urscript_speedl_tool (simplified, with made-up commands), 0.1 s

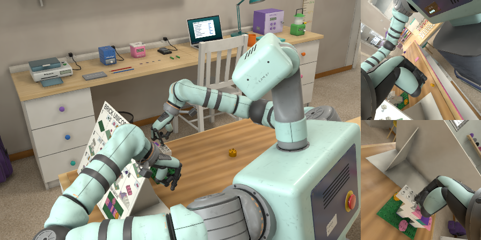R -91 650 1115, 0 100 -1, -88 0 -47, 0, tips 18 37 68, 15 38 104, 5 37 63. L -45 587 775, 3 100 1, -84 3 -54, 0, tips 18 -37 67, 15 -40 105, 5 -37 63. Base. Camera 797, -2 45 89, 100 4 0

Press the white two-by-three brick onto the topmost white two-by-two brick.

right: speedl(in_tool([0.002, 0.001, -0.068, 0.00, 0.00, 0.00]), a=5)
right: rq_move(255)
right: set_thumb([0.000, 0.000, 0.000])
right: set_index([-0.005, 0.014, 0.003])
right: set_middle([0.000, 0.000, 0.000])
left: speedl(in_tool([-0.004, -0.003, 0.001, 0.00, 0.00, 0.00]), a=5)
left: rq_move(255)
left: set_thumb([0.000, 0.000, 0.000])
left: set_index([0.000, 0.000, 0.000])
left: set_middle([0.000, 0.000, 0.000])
set_base([0.000, 0.000, 0.00])
